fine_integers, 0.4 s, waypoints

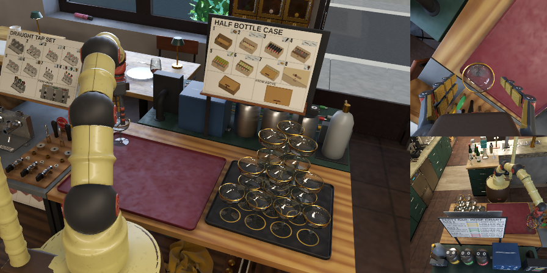R 749 252 144, 0 0 -100, -81 -59 0, 110. Camera -522 -349 944, 83 14 -54, 21 -98 7
74903,25181,14430,-28018,14204,76,11005

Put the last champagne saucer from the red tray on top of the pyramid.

74884,25249,12463,-28102,14094,-54,10006
